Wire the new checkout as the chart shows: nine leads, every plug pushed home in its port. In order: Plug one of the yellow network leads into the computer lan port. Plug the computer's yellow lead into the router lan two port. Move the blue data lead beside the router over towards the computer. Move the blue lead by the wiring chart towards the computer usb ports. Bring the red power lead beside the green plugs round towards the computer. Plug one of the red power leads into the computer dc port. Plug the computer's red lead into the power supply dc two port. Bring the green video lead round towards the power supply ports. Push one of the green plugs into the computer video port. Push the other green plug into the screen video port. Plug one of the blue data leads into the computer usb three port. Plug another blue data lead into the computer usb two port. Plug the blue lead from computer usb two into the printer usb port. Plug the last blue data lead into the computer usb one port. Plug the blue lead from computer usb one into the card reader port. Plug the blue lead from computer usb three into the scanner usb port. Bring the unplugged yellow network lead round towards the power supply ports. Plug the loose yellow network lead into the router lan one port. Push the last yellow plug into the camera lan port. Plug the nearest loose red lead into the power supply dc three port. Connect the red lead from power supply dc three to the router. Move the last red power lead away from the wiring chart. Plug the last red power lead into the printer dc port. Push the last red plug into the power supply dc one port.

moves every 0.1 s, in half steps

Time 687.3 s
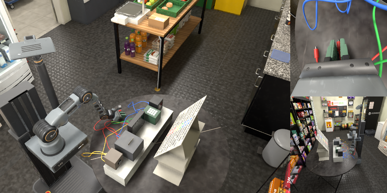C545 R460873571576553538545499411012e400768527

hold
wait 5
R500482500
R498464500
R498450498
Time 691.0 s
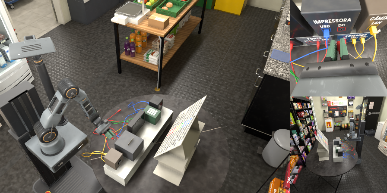C545 R447837490569550447449483416012e392731501

R527510472
R520506479
R513504484
R508502491
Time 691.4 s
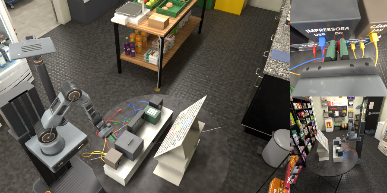C545 R451839485568550447448482416012e396733498

hold
hold
hold
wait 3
R500498498502500500500
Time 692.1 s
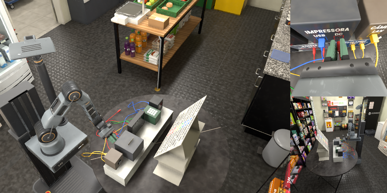C545 R452839484568550447448482416012e396733498

R503498496
R503498494502502500500
R505500497
R505500497
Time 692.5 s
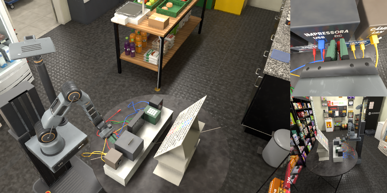C545 R452839484568551447447483417012e396733497

R505500495
R505498495
R505498495
R507498493498500498500
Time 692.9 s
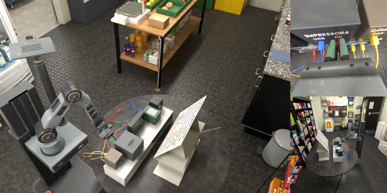C545 R453839483568551448448483416012e397732496

R507498493
R507498493
R509500493
R511500492
